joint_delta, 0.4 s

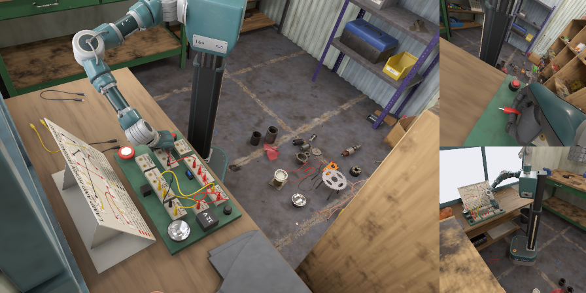R joints 77 34 -112 88 120 -69 -93, 395 -85 802, -13 -14 -98, -73 68 0, 0, tips 17 35 106, 19 56 108, 6 43 72, -9 40 64, -21 39 58. Torso joints 725. Base. Camera 1211 182 1791, -67 -3 -74, -19 97 14

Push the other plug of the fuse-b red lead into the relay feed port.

R500500500500500500500501t501509496i502491495m500500495r500500496l501500497 B500500500
